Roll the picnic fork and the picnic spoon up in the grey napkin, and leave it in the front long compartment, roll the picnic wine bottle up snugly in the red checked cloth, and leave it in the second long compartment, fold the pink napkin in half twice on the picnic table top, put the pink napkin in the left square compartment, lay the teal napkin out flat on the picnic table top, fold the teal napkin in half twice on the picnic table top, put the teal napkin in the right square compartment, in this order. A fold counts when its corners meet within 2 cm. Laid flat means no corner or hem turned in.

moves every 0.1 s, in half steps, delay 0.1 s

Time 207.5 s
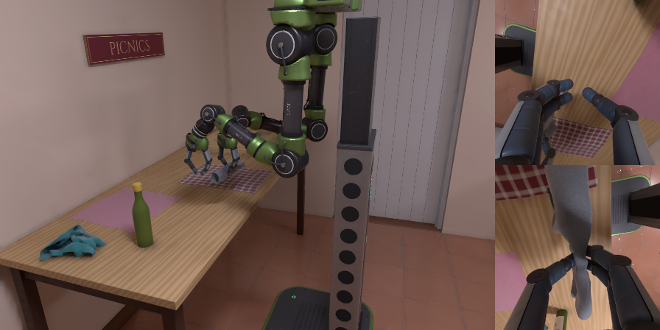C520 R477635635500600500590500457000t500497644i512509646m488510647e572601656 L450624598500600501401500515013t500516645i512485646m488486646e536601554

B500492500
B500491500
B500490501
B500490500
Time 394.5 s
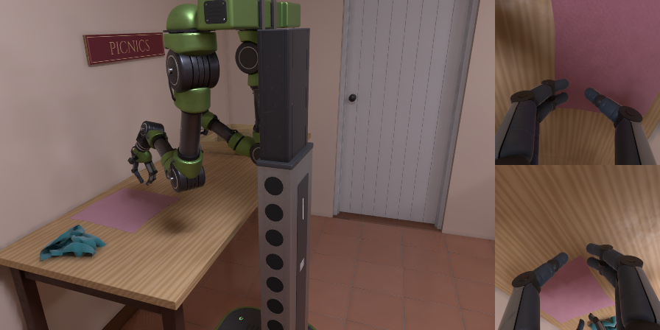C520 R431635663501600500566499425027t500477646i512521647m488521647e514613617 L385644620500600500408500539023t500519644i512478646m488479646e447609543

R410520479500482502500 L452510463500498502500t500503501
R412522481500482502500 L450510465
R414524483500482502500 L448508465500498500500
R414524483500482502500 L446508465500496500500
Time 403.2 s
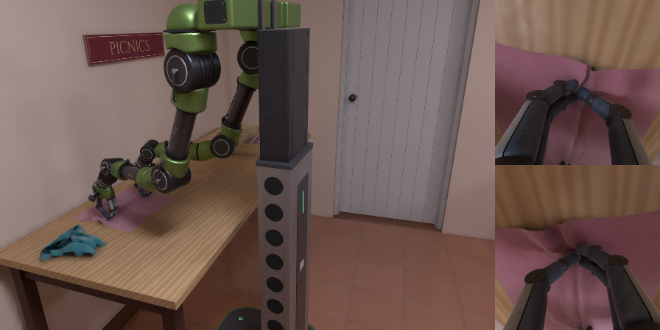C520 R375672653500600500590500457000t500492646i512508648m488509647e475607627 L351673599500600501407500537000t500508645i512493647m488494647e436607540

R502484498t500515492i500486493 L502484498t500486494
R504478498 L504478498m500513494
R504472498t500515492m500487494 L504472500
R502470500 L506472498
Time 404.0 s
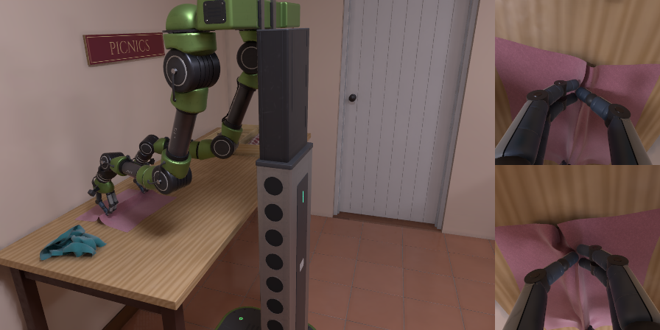C520 R375666653500600500590500457000t500493645i512507647m488508647e475607626 L352666599500600501407500537000t500506645i512494646m488494647e437607539

R502486498 L502486498
hold
hold
hold
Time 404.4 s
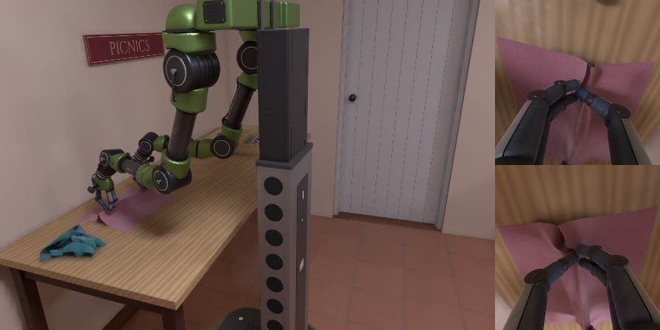C520 R375664653500600500590500456000t500493645i512507647m488508647e476607626 L352664599500600500407500537000t500506645i512494646m488494647e437607540

hold
R502494500 L502494498
R502488500 L502490498
R502482500 L502484498
R502478498 L502480498
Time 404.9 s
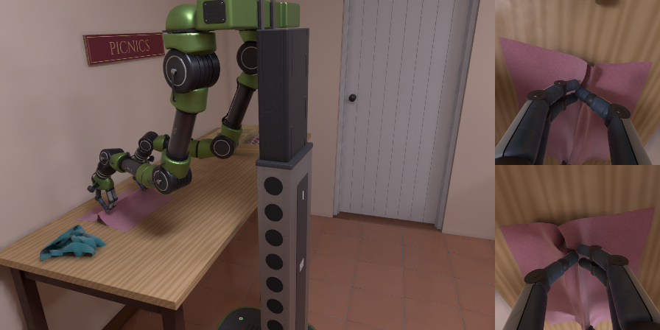C520 R375662653500600500590500456000t500493645i512507647m488508647e476607626 L352662599500600500407500537000t500506645i512494646m488494647e437607540

R500474498 L502472498502500502500
R502470498500500502500 L500468498
R502464500 L502464498
R504462500 L502460498500502502500
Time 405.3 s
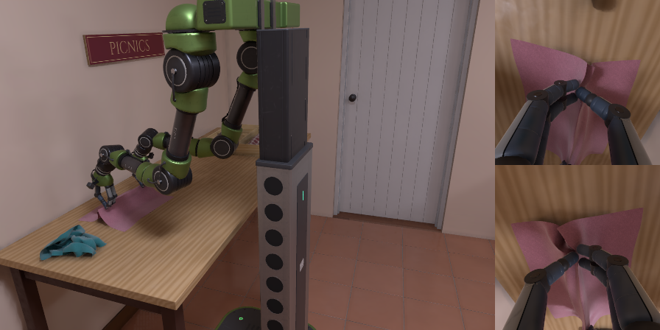C520 R375658653499600500590501456000t500493645i512507647m488508647e476607626 L352658599499600501407499537000t500506645i512494646m488494647e437607539

R504460500502500502500 L502458496
R504460500 L502458496502500502500
R504458500 L502458496502500502500
R504458498500498502500 L502460496
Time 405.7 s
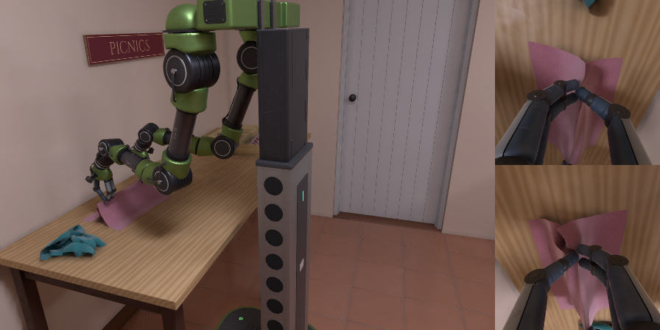C520 R375651653498600501590502456000t500493645i512507647m488508647e476607626 L352651599498600502407498537000t500506645i512494646m488494647e437607539

R504458498 L502460496500500502500
R504458498500500502500 L502460496500500502500
R504460498502500502500 L504460494502500504500
R504460498 L506458494
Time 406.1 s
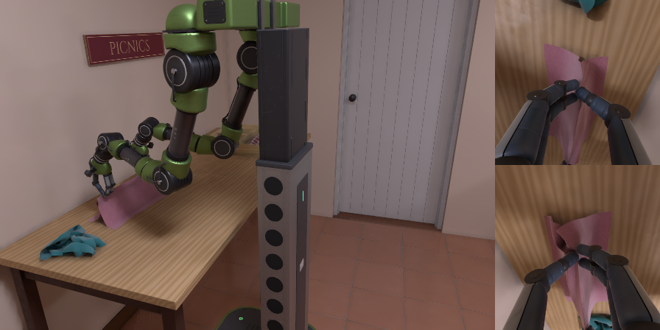C520 R375644653497600501590503457000t500493645i512507647m488508647e476607626 L352644599497600502407496537000t500506645i512494646m488494647e437607539

R506460496502500504500 L506460492502500504500
R506458496 L504462494
R508460496502500504500 L504462494500500504500
R508460494502500504500 L504462494500500504500
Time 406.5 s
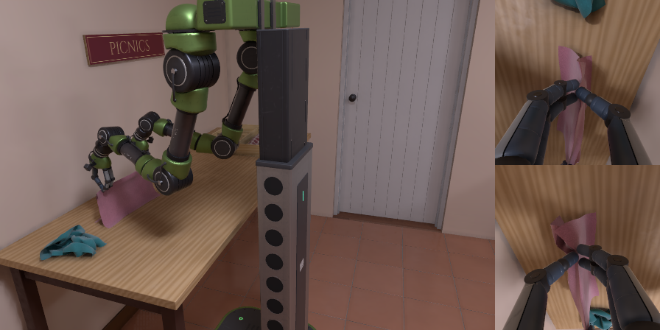C520 R376638652495600502590505457000t500493645i512507647m488508647e476607626 L353638598495600503408494538000t500506645i512494646m488494647e438608539

R510460494 L506460492502500504500
R512460492502502504500 L508460492502500504500
R510462492 L508462490502500504500
R510464492502500504500 L510464490
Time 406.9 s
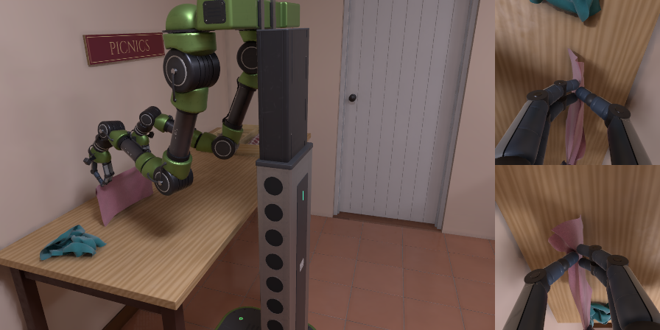C520 R377631651493600503590508457000t500493645i512507647m488508647e477608625 L353632597492600504408491538000t500506645i512494646m488494647e438608538

R508468494 L508468492500500502500
R508474494502500502500 L508472494500500502500
R508478496 L506478494
R506484498 L504484496500500502500
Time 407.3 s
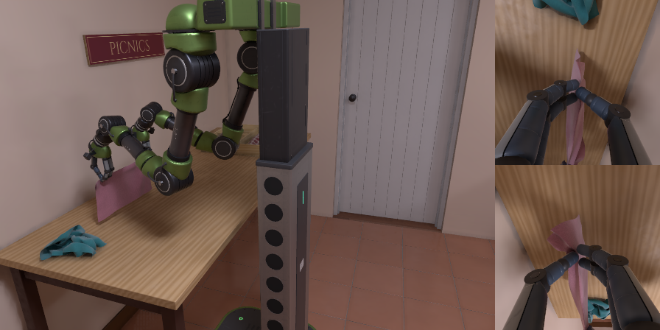C520 R378627650491600504590510457000t500493645i512507647m488508647e477608625 L354627596491600504408490538000t500506645i512494646m488494647e438608538

R504490498
hold
hold
R504498500
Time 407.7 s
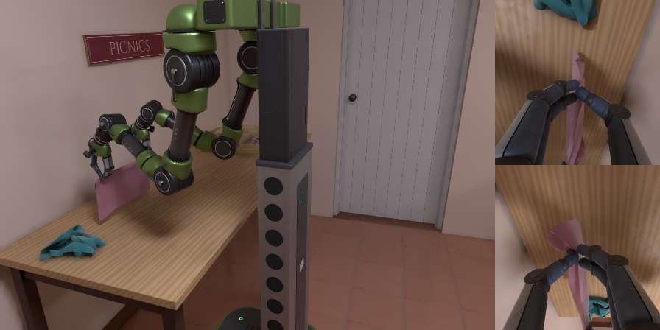C520 R378626649491600504590510457000t500493645i512507647m488508647e476608625 L354626596491599504408490538000t500506645i512494646m488494647e438608538

R504498500500500502500
hold
hold
R502500500
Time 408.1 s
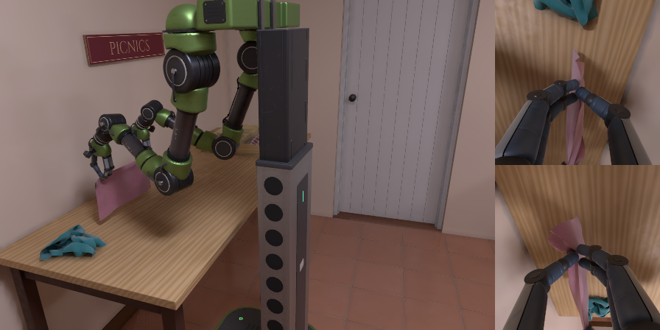C520 R378625649490599504590510457000t500493645i512507647m488508647e477608625 L354626596491599504408490538000t500506645i512494646m488494647e438608538

hold
hold
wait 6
R502500500500506500500 L502500498
R502502500500510500500 L504502498
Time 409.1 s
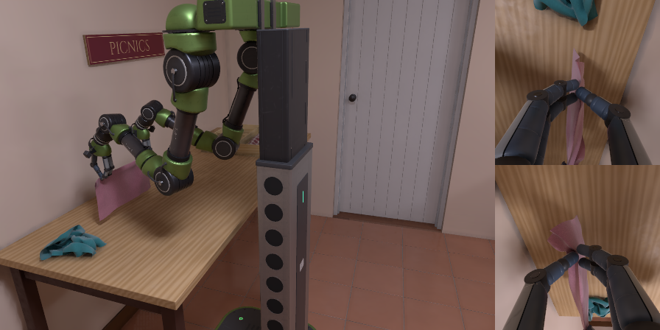C520 R378625649490599504590510457000t500493645i512507647m488508647e477608625 L354626596491599504408490538000t500506645i512494646m488494647e438608538

R502502500498518500500 L504502500
R504504500498522500500 L504502500
R504504500498524500500 L504502500
R504504500498526502500 L504504500
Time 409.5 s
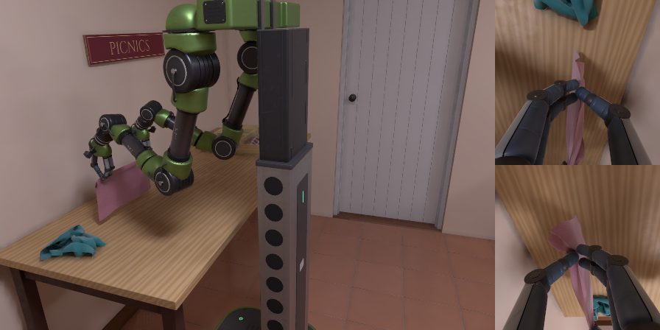C520 R378626650491600504585510448000t500493645i512507647m488508647e476608625 L355626596491599504408490538000t500506645i512494646m488494647e438608538

R502504500500526502500
R502504500498526502500 L504504500502498502500
R502504500498526500500
R504502500498526500500 L504502500
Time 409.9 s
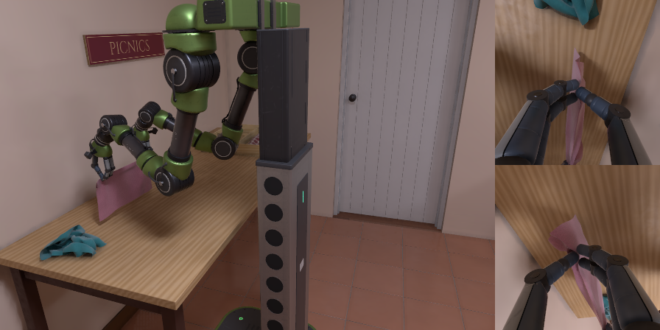C520 R379627650491599504576510436000t500494644i512506647m488508646e476607624 L355627596490599505408489537000t500506645i512494646m488494647e439608538

R502502498500522500500 L502502500500500500500
R502502500500518500500 L502502500
R502500500500512500500
hold
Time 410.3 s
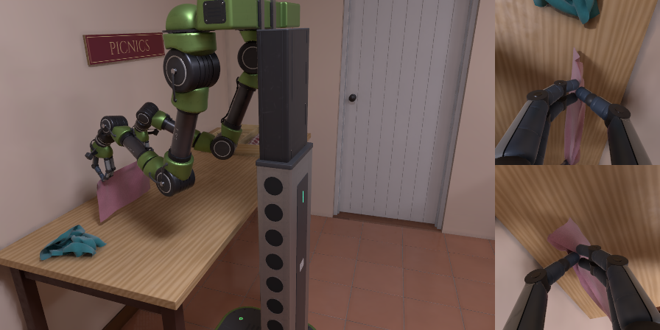C520 R379628649491600504568509427000t500494644i512506647m488508647e475607624 L355628596490599505408489537000t500506645i512494646m488494647e439608538

hold
hold
hold
B500500497
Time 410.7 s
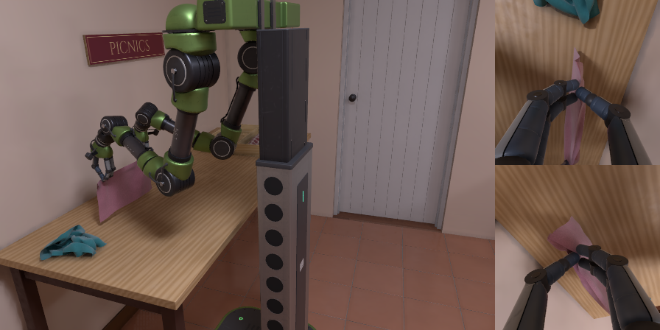C520 R379628649491600505566509426000t500494644i512506647m488508647e474607623 L355628596490599505408489537000t500506645i512494646m488494647e439608538

B500499489
B501497478
B501496466
B501495455
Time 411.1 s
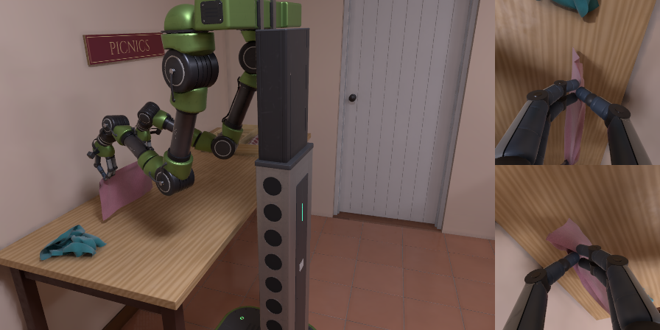C520 R383627656491600505563509423000t500494644i512506647m488508646e479607626 L357628604491599506410489541000t500506645i512494646m488494647e438608543

B501493445
L504498500 B502492437
B502492431
B501492427
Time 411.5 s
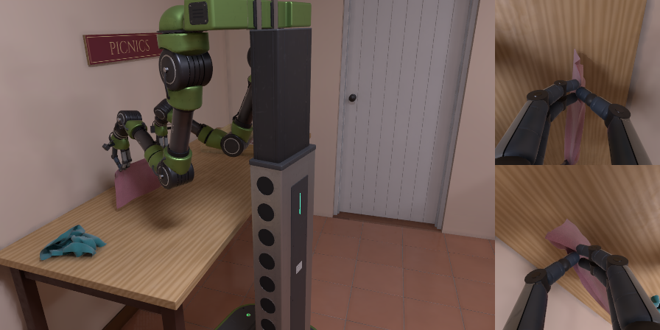C520 R402628679492600506548509413000t500494644i512506647m488508646e492607633 L368628632492599507418489557000t500506644i512494646m488494647e437608559

B501491424
B502491423
B502491424
B501491427
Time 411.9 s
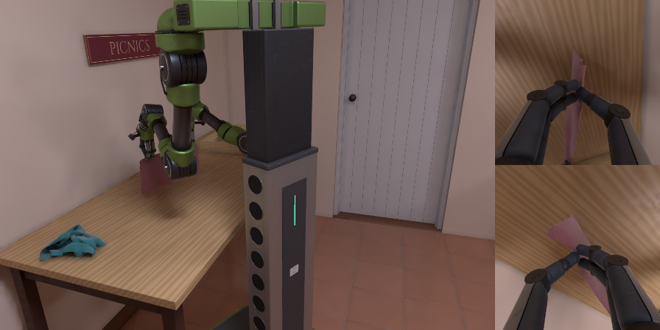C520 R433628703494600508527509404000t500495644i512506647m488507646e510607638 L389628665493599509433489574000t500506644i512494646m488494647e439608578

Li500511495 B501492433
Rt500513494 B501493440
B501494448
B501495457
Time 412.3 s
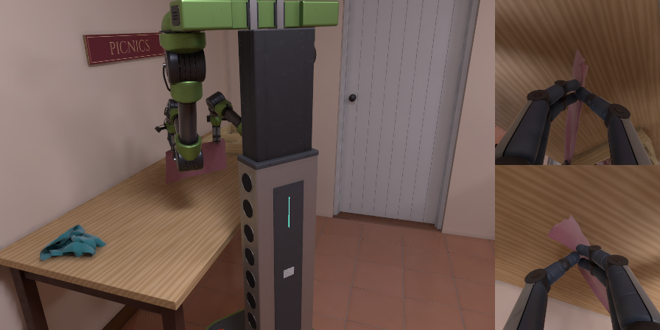C520 R464628717496600509508509401000t500495644i512506647m488507646e526607638 L413628689495599510449489585000t500506644i512495646m488494647e445608593

B501496468
B501498480
hold
hold
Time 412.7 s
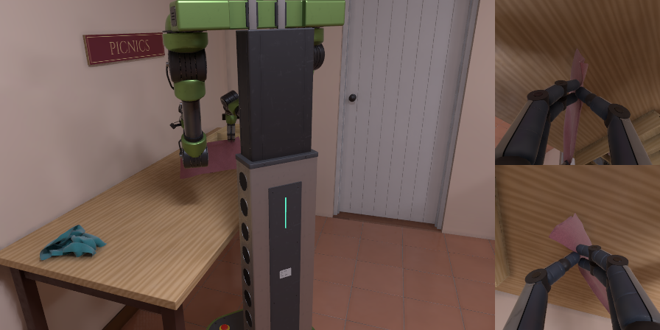C520 R478628722496600509499509400000t500495644i512506647m488507646e531607638 L425628698496599510457489589000t500506644i512495646m488494647e447608598

hold
hold
hold
hold
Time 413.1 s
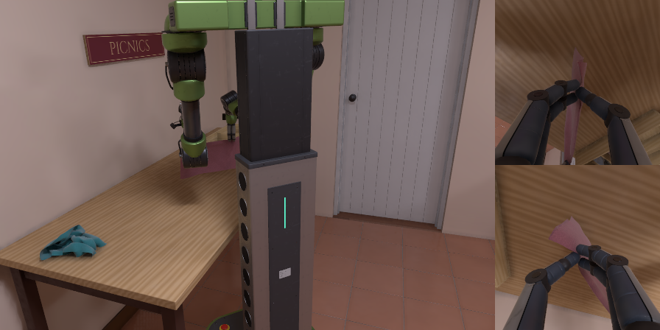C520 R477628721497600509499509400000t500495644i512506647m488507646e531607638 L424628698496599510457489589000t500506644i512495646m488494647e447608598

hold
hold
hold
hold
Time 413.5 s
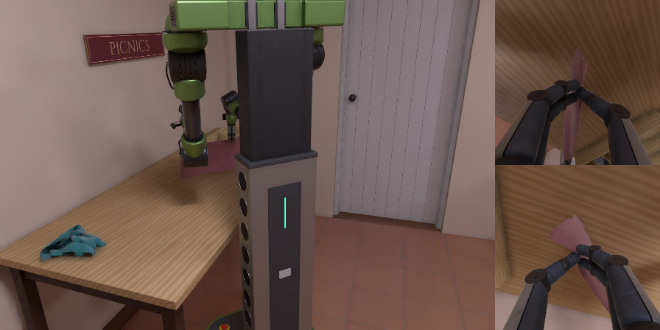C520 R477628722497600509499509400000t500495644i512506647m488507646e531607638 L424628698496599510457489589000t500506644i512495646m488494647e447608598

hold
hold
hold
hold
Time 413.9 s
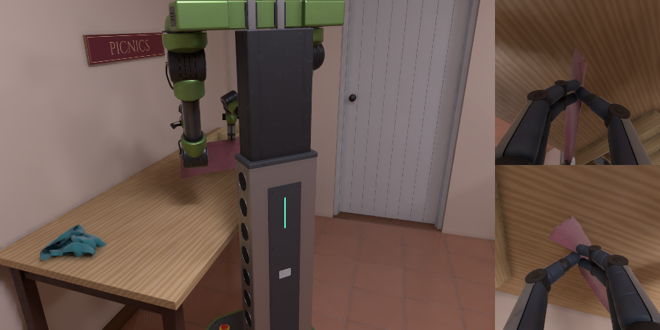C520 R477628722497600509499509400000t500495644i512506647m488507646e531607638 L424628698496599510457489589000t500506644i512495646m488494647e447608598

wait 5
R502502496 L502502496
R502504492502498500500 L504504492
R504508488504496502500 L506510488502500502500
R506512486504494502500 L506514484
R510516482506492504500 L508518478504500502500
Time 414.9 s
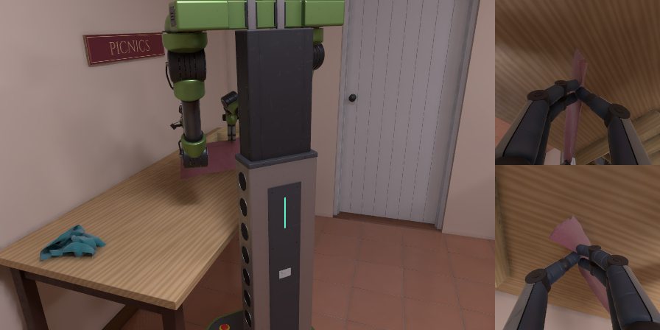C520 R478629721496599510501510401000t500495644i512506647m488507646e532608636 L425629697496599511457488589000t500506644i512495646m488494647e448609596

R512520476506492504500 L510520474506500502500
R512520472508494504500 L514522472506500504500
R514520468508498504500 L514522470508500504500
R514520468508500504500 L514520468508500504500
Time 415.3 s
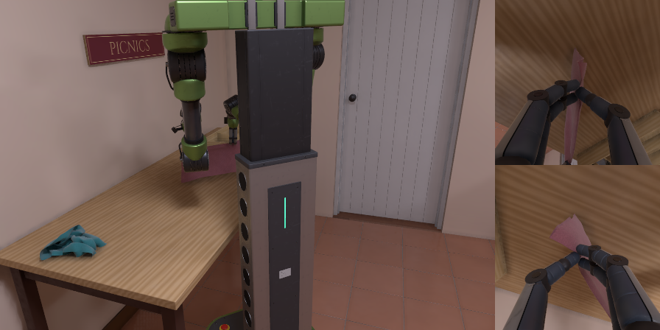C520 R479632717494599514504514401000t500495644i512506647m488507646e537610630 L426632693494599514457485589000t500506644i512495646m488494647e449611589

R514522468508500504500 L516520466508500504500
R514522468508500504500 L516520466508500504500
R514522468508500504500 L516522468508500504500
R514520466508500504500 L514522468508500504500
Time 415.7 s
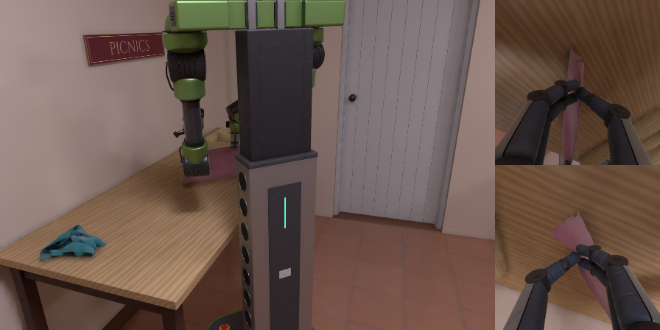C520 R481636712491598518504519402000t500495644i512506647m488507646e543612623 L429636688492598518457480588000t500506644i512495646m488494647e451613580

R514520466508500504500 L514522470508500504500
R516520466508500502500 L514522470508500504500t500488494
R518522468508500502500 L514522470508502504500
R518522470508500504500 L514524470508500504500
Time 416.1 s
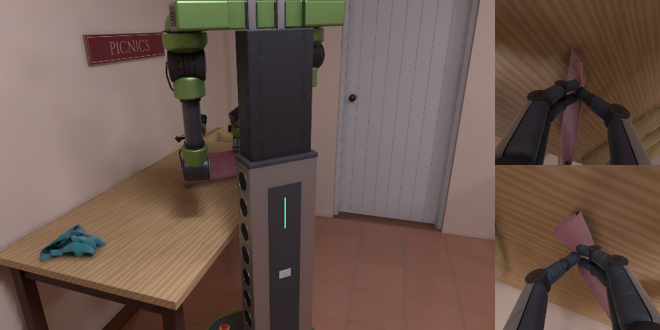C520 R483639707490597523504523403000t500495644i512506647m488507646e548613617 L431640683490597523458475587000t500506644i512495646m488495647e452614571

R516522470508500504500 L514524470508500504500
R516524470508500504500 L514524468508500502500
R516526470508500504500 L514524468508500502500
R516524470508500504500 L514524468508500504500
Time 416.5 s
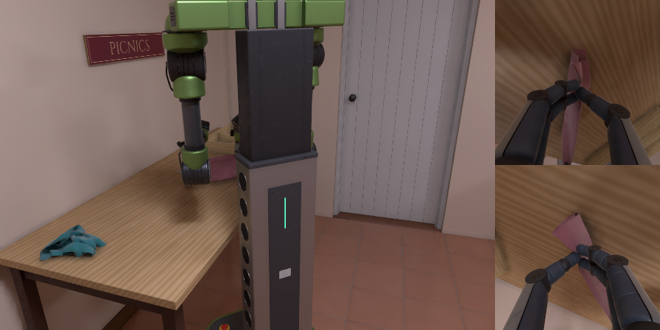C520 R486643702488595527503528404000t500495644i512506647m488507646e555614610 L433644678488596527458471586000t500506644i512495646m488494647e453614563

R514524468508500504500 L514524468508500504500
R514524468508500504500 L514524468508500504500
R514524470508500504500 L516524468508500504500
R516522470508500504500 L516524470508500504500
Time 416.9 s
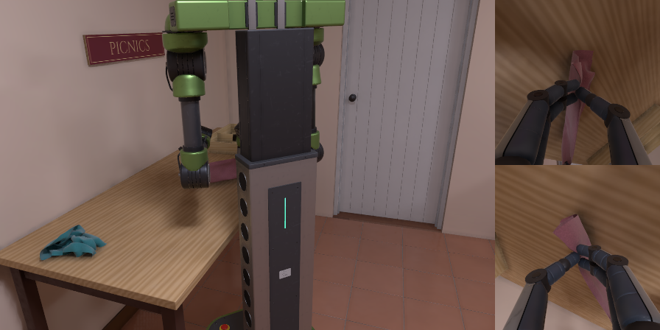C520 R488647697486594532502532405000t500495644i512506647m488507646e561613605 L435648674486594531459466584000t500506644i512495646m488494647e453613555

R516524470508500504500 L514524470508500504500
R516524470508500504500 L514526470508500504500
R514526470508500504500 L512526470510500504500
R514526470508500504500 L512526468510500504500
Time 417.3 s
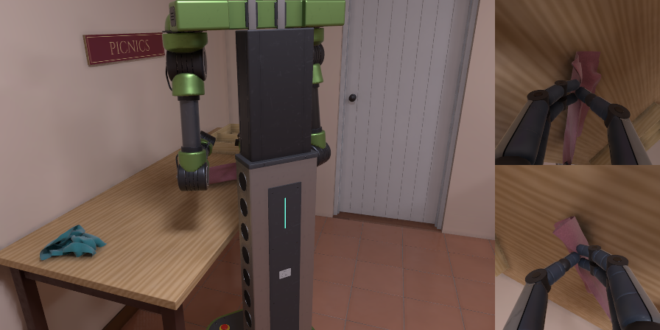C520 R490652693484592536502537407000t500495644i512506647m488507646e567612601 L437652669484592536460461583000t500505644i512495646m488494647e452612547

R514526470510500504500 L514526468508500504500
R514526470510500504500 L514526470508500504500
R514526470508500504500 L514526470508502504500
R514526472508500504500 L514524470510502504500
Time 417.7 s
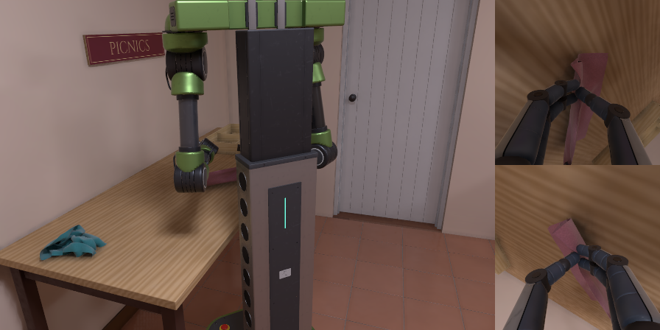C520 R492656688482590541501542409000t500495644i512506647m488507646e573611598 L439657664482590540461456581000t500505644i512495646m488494647e450610541

R516528470508500504500 L514524470510500504500
R516526470510500504500 L514526470510500504500
R514526470510500504500 L512526470510500504500
R514526470510500504500 L512526470510500504500
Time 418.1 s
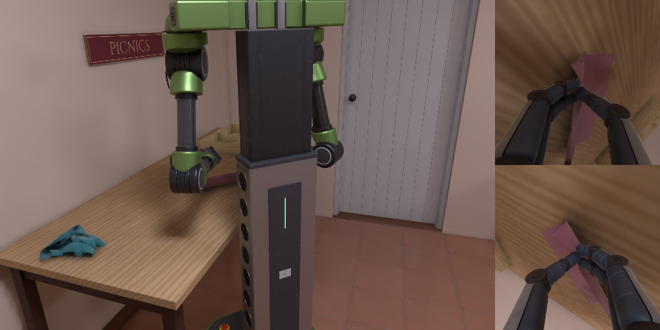C520 R494660683480587545500546411000t500495644i512506647m488507646e578609596 L441661659480587545462451578000t500505644i512495646m488494647e448608535

R514526470510500504500 L512526470510500504500
R514524472510500504500 L514526472508500504500
R514524472508500504500 L514524472508500504500
R512520476506500504500 L512520476
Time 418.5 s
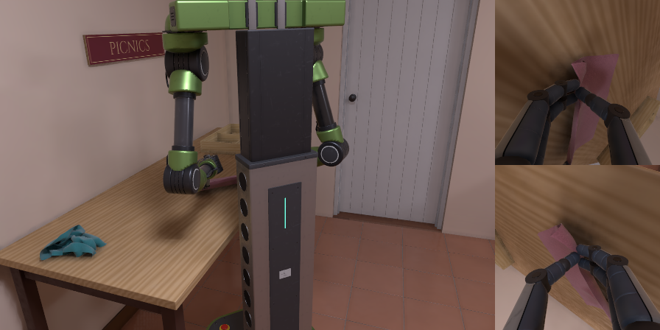C520 R497665678478584550499551414000t500495644i512506647m488507646e583607596 L443665655478584550463446575000t500505644i512495646m488494647e444606532

R510516480 L510516480506500502500
R508512484504500502500 L508514484
R506510488 L506510486
hold
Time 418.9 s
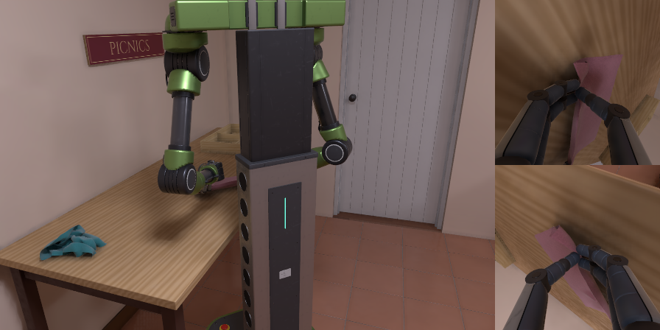C520 R498667675477582552498553415000t500495644i512506647m488507646e586607597 L445668652477582552464443574000t500505644i512495646m488494647e442606531

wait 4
R500500500
L498500498
hold
hold
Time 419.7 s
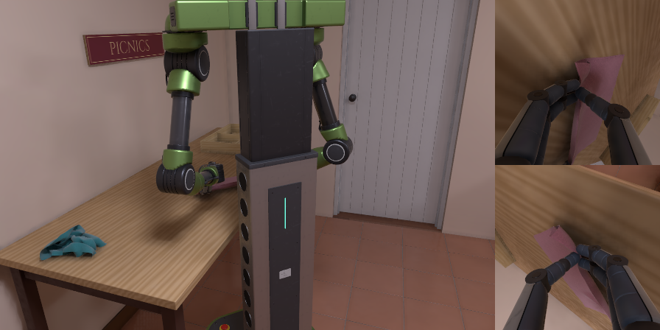C520 R498668675476582553498554416000t500495644i512506647m488507646e586607597 L445669651477582552464443574000t500505644i512495646m488494647e441605530

L500500500
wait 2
Rt500510495i500490495m500491496 Lt500490495i500509496m500510495
Rt500499498i500500498m500500498 Lt500501498i500499498m500500497
Rt500487501i500511500m500510500 L500500498t500513501i500488500m500489499
Rt500483502i500514500m500513500 Lt500517501i500485500m500485500
Rt500483502i500514501m500514501 Lt500516502i500485501m500485501
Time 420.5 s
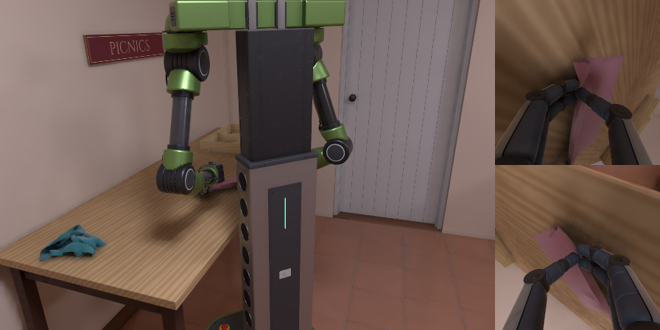C520 R498668675476582553498554416004t500489644i512511646m488511646e586607597 L445669651477582552464443574004t500511644i512490646m488490645e441605530

Rt500491501i500508500m500508501 Lt500508501i500492501m500491501
Rt500497500
Ri500501500 Lm500499500
hold
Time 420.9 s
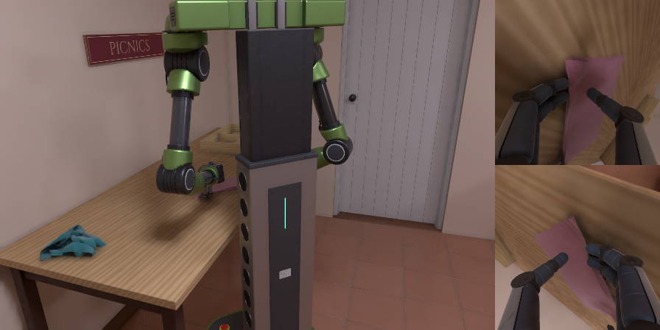C520 R498668675476582553498554416027t500477645i512521646m488522647e586607597 L445669651477582552464443574027t500523645i512479647m488479647e441605530

R502498496 L500498498
R502498494 L502498496
R504498490 L504498492
R504496488 L504496490
R506496486 L506496488
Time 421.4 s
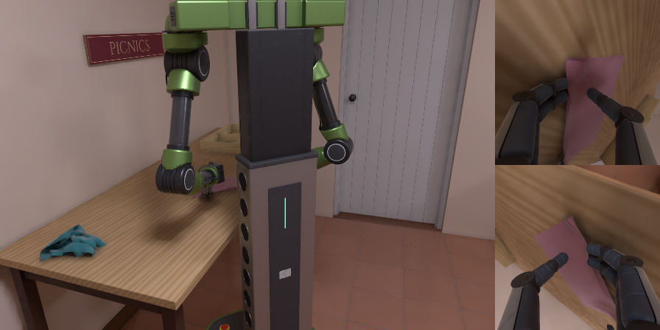C520 R499668673476582553498554416027t500477645i512521647m488522647e587606597 L445668650477582552464443574027t500523645i512479647m488479646e441605530

R508494484 L508494484
R510490482 L510490480
R512486478 L510484478
R512480474 L510480476
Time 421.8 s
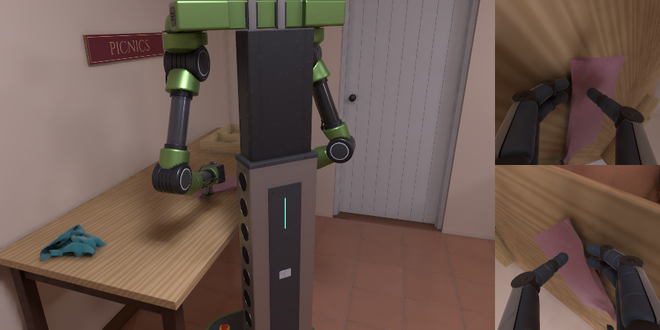C520 R500666671476582553498554416027t500477645i512521647m488522647e590605598 L447667647477582552464443574027t500523645i512479647m488479646e438604528

R510476478496498498500 L508476478496500500500
R506474486492494494500 L506474486492500496500
R500472496488490490500 L502472496486500494500
R498472504484486486500 L498472502482500492500
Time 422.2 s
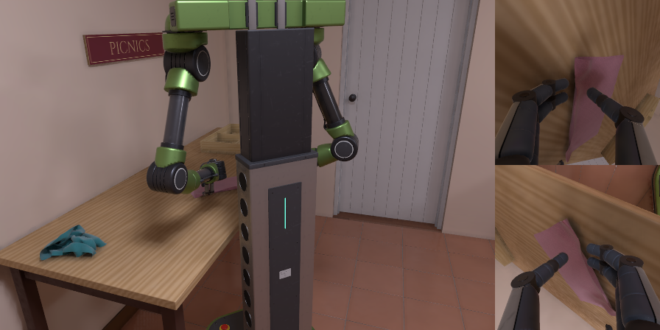C520 R501662668477584549502551414027t500477645i512521647m488522647e593604598 L448663644478584549463446576027t500523645i512479647m488479646e436603526

R498470508482484484500 L496470508480500492500
R494468512482484484500 L496468512480500490500
R492466516482484484500 L494464518480500490500
R490466522482484484500 L492462522478500490500
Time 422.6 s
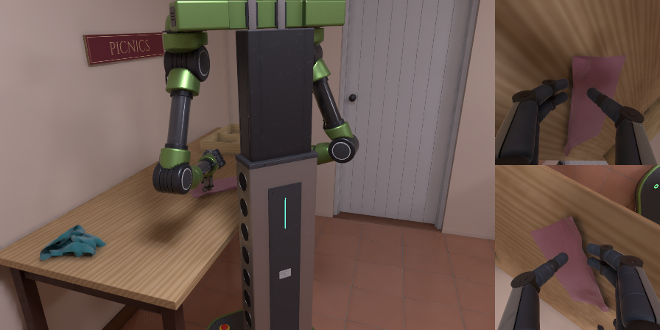C520 R501658669482591538514540410027t500477645i512521647m488522647e589605593 L447658646483590539460457581027t500523645i512479647m488479646e441604527

R488464526482484484500 L488462526478500490500
R486464532482484484500 L488462532478500490500
R482462536482484486500 L484460536480500490500
R480462542480484486500 L482460542478500490500
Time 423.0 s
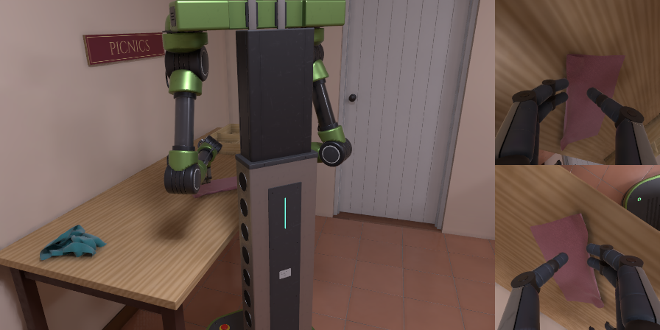C520 R499652674487596526525529408027t500477645i512521647m488522647e580608592 L445652650488595527458470586027t500523645i512479647m488479646e448608535

R481462546482484486500 L481460546480500490500
R481464546484484486500 L481464546482500492500
R482470540488486488500 L482470540486500494500
R484476532490490490500 L484476530488500496500
